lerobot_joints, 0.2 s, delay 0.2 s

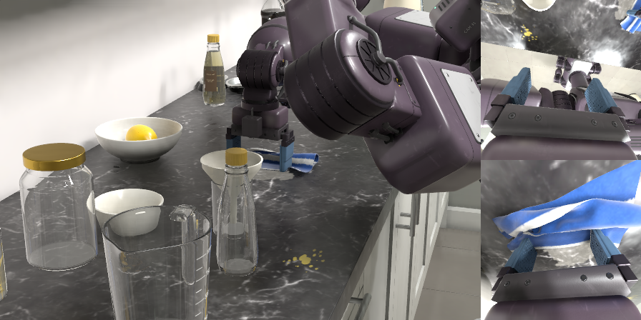R joints 127 45 -81 106 -84 85 4, 636 31 14, 1 -1 -100, -100 9 -1, 94. L joints 132 97 -42 129 138 -115 78, 456 266 287, 0 0 -100, 0 -100 0, 94. Torso joints 87. Camera 195 1401 488, 31 -90 -31, -94 -33 -1
{"right_j1.pos": 127.4, "right_j2.pos": 44.9, "right_j3.pos": -81.4, "right_j4.pos": 105.8, "right_j5.pos": -84.4, "right_j6.pos": 85.2, "right_j7.pos": 3.8, "right_grip.pos": 100, "left_j1.pos": 132.4, "left_j2.pos": 96.6, "left_j3.pos": -42.0, "left_j4.pos": 129.0, "left_j5.pos": 138.1, "left_j6.pos": -115.2, "left_j7.pos": 78.5, "left_grip.pos": 100, "t1.pos": 87.5}

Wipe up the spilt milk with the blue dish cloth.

{"right_j1.pos": 127.5, "right_j2.pos": 47.6, "right_j3.pos": -81.6, "right_j4.pos": 117.5, "right_j5.pos": -84.5, "right_j6.pos": 84.0, "right_j7.pos": 12.8, "right_grip.pos": 100, "left_j1.pos": 132.4, "left_j2.pos": 96.6, "left_j3.pos": -42.0, "left_j4.pos": 128.9, "left_j5.pos": 138.0, "left_j6.pos": -115.2, "left_j7.pos": 78.4, "left_grip.pos": 100, "t1.pos": 87.4}
